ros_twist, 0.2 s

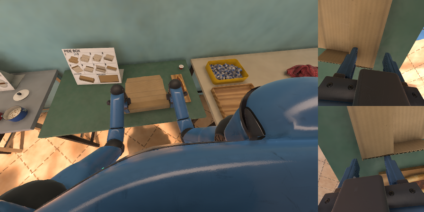R 471 -248 56, 0 0 -100, 99 -16 0, 57. L 525 95 72, 0 0 -100, -99 15 0, 58. Base. Camera 91 -20 799, 45 -15 -88, -31 -95 0

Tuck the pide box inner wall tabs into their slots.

right_twist: {linear: {x: 0.000, y: 0.000, z: 0.000}, angular: {x: 0.00, y: 0.00, z: 0.00}}
right_gripper: {position: 0.057}
left_twist: {linear: {x: 0.002, y: -0.001, z: -0.011}, angular: {x: 0.00, y: 0.00, z: 0.00}}
left_gripper: {position: 0.058}
cmd_vel: {linear: {x: 0.000, y: 0.000}, angular: {z: 0.00}}
